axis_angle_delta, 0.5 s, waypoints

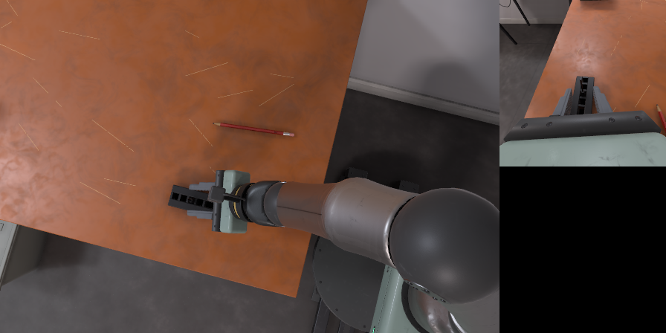R 545 -51 64, 74 15 -65, 20 -98 0, 40. Camera 428 -53 957, 4 -10 -99, -97 -26 -1

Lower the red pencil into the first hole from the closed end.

position: -1.5 -1.8 2.1; rotation: -0.61 -0.07 0.79 25.3
